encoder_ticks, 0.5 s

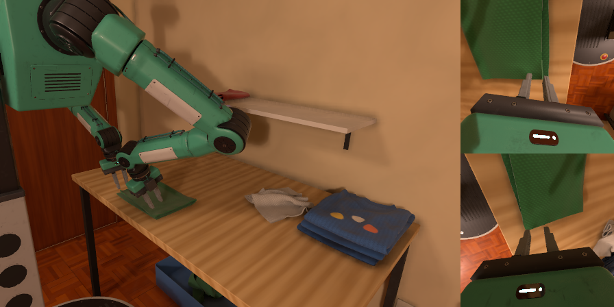R joints 49 30 -119 118 10 -81 24, 315 -104 66, 38 -1 -92, 92 0 38, 29. L joints 39 40 -103 117 21 -72 -9, 317 140 49, 19 -2 -98, -96 22 -19, 24. Torso joints 828. Base. Camera -225 -965 584, 69 65 -32, 69 -72 4
2609,2388,691,3395,2167,1125,2317,29,2497,2505,880,3376,2282,1228,1949,24,828,0,0,2048

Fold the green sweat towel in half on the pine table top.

2609,2388,691,3395,2167,1125,2317,29,2524,2493,862,3336,2380,1266,1841,24,828,0,0,2048
